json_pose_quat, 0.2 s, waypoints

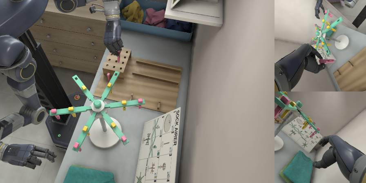R 254 -476 1055, 59 -2 -81, 80 21 57, 70, tips 15 4 125, 24 89 126, 6 89 125, -10 40 66, -21 39 60. L 401 24 1178, 40 -5 -91, 8 100 -2, 8, tips 16 -28 124, 16 -60 126, 6 -44 68, -10 -41 61, -21 -41 55. Base. Camera 623 -575 1893, -10 50 -86, 97 25 3
{"right": {"position": [0.254, -0.476, 1.055], "rotation": [0.247, 0.601, 0.738, 0.185], "gripper": 0.070, "thumb": [0.015, 0.004, 0.125], "index": [0.024, 0.089, 0.126], "middle": [0.006, 0.089, 0.125], "ring": [-0.010, 0.040, 0.066], "little": [-0.021, 0.039, 0.060]}, "left": {"position": [0.401, 0.024, 1.178], "rotation": [0.208, 0.035, 0.977, -0.019], "gripper": 0.008, "thumb": [0.016, -0.028, 0.124], "index": [0.016, -0.060, 0.126], "middle": [0.006, -0.044, 0.068], "ring": [-0.010, -0.041, 0.061], "little": [-0.021, -0.041, 0.055]}, "base": [0.000, 0.000, 0.000]}

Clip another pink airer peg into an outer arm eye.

{"right": {"gripper": 0.071, "ring": [-0.010, 0.041, 0.066]}, "left": {"position": [0.400, -0.010, 1.192], "rotation": [0.228, 0.045, 0.972, -0.016], "gripper": 0.000, "thumb": [0.016, -0.032, 0.123], "index": [0.017, -0.056, 0.125], "middle": [0.006, -0.044, 0.069]}}
